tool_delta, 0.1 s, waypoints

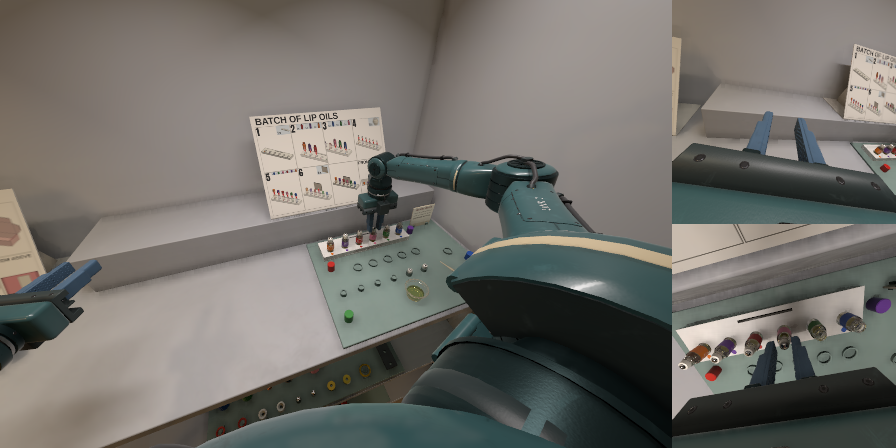R 124 452 568, 0 100 0, 94 0 34, 21. L -435 292 251, -13 14 98, 99 0 13, 32. Base. Head -37 38. Camera 536, 0 61 79, 100 0 0

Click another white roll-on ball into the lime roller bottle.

R500500499500501500498 L500500500501500499500 B500500500 E501500
